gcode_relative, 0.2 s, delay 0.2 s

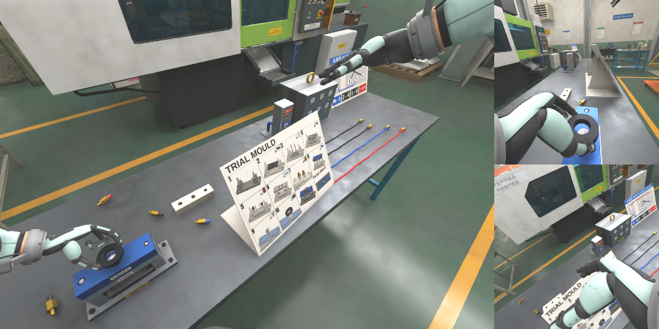R 506 -100 479, -18 86 -48, 92 -3 -40, 81, tips 13 -10 103, 18 89 104, 3 89 105. L 277 352 147, -17 -64 -75, -96 27 -1, 30, tips 12 -10 105, 11 -68 105, 5 -38 52. Base. Camera 122 10 612, 72 8 -69, 10 -99 -1

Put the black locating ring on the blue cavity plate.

T2 G91 G1 X-0.6 Y0.6 Z0.0 A0.0 B0.5 C-0.4 S15.0
